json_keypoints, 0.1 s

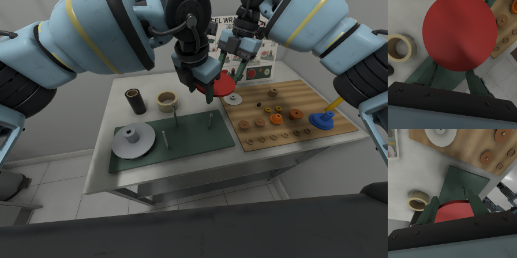R 605 -152 182, -15 21 -97, -76 -65 -3, 61. L 517 -52 187, 19 -18 -96, -76 -65 -2, 61. Base. Head -5 54. Camera 206 -6 441, 58 -5 -81, -8 -100 0
{"right": {"points": [622.9, -177.3, 298.0, 635.7, -125.4, 183.2, 574.4, -178.4, 181.0]}, "left": {"points": [494.7, -29.7, 302.6, 487.0, -78.1, 185.8, 548.0, -25.4, 187.8]}, "base": [0.0, 0.0, 0.000], "head": [-0.080, 0.949]}

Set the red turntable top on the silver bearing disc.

{"right": {"points": [620.6, -173.0, 298.2, 632.1, -120.1, 183.8, 571.5, -173.1, 181.5]}, "left": {"points": [495.9, -30.9, 302.7, 489.4, -80.1, 186.4, 549.9, -27.8, 188.3]}, "base": [-2.7, 8.0, 0.000]}
